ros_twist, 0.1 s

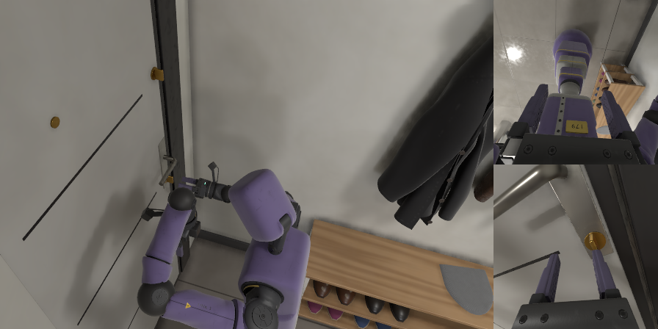R 448 -353 924, 99 10 9, 12 -93 -34, 41. L 285 2 1133, 0 0 -100, 0 -100 0, 68. Camera 34 522 2048, 14 -68 -72, -96 -28 8

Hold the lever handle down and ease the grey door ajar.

right_twist: {linear: {x: -0.009, y: 0.059, z: 0.080}, angular: {x: 1.29, y: -0.31, z: 0.43}}
right_gripper: {position: 0.041}
left_twist: {linear: {x: 0.000, y: 0.000, z: 0.000}, angular: {x: 0.00, y: 0.00, z: 0.00}}
left_gripper: {position: 0.068}
